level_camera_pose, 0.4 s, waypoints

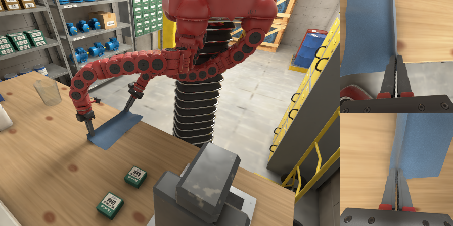R -385 656 657, 4 99 -11, 84 -9 -53, 3. L -247 653 864, -50 78 -36, -81 -28 52, 3. Camera 1583, 1 62 79, 100 -2 0
R404664414504599489584491447003 L438663466450578464419472552003

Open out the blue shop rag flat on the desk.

R396661420506598482583485447003 L430660472447576463420469551003
